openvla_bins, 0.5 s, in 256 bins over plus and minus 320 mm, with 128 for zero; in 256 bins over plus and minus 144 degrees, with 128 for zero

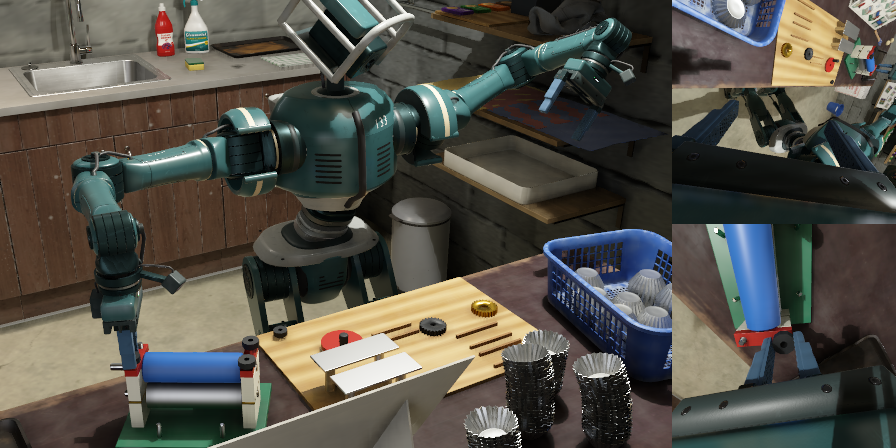R -320 203 1241, 1 91 41, 13 41 -90, 25. L 479 -217 1688, -51 86 1, -72 -42 -55, 110. Base. Camera 851, 0 -91 -42

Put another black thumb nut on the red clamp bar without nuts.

128 128 129 128 177 151 0 128 128 128 128 128 128 255 128 128 128
